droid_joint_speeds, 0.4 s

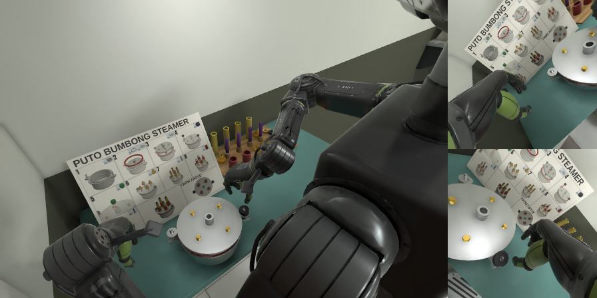R joints 80 11 -104 124 37 -93 105, 345 45 925, 0 0 -100, 98 20 0, 29, tips 15 17 125, 15 77 126, 6 43 74, -10 40 66, -21 39 60. L joints 6 27 31 126 52 -108 -19, 370 367 971, 0 0 -100, -93 36 0, 36, tips 15 -21 124, 24 -72 125, 7 -72 125, -10 -40 66, -21 -39 60. Torso joints 462. Base. Camera 11 356 1470, 61 -49 -62, -66 -75 -6

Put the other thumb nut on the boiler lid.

[0.10, 0.19, -0.11, 0.06, -0.08, 0.52, -0.48, 0.70, 0.000, 0.000, 0.000, 0.000, 0.000, 0.000, 0.000, 0.000, 0.000, 0.000, 0.000, 0.000, 0.000, 0.000, 0.000, -0.02, -0.01, 0.00, -0.01, -0.01, 0.02, -0.02, 0.63, 0.000, 0.000, 0.000, 0.000, 0.000, 0.000, 0.000, 0.000, 0.000, 0.000, 0.000, 0.000, 0.000, 0.000, 0.000, 0.008, 0.000, 0.000, 0.000]
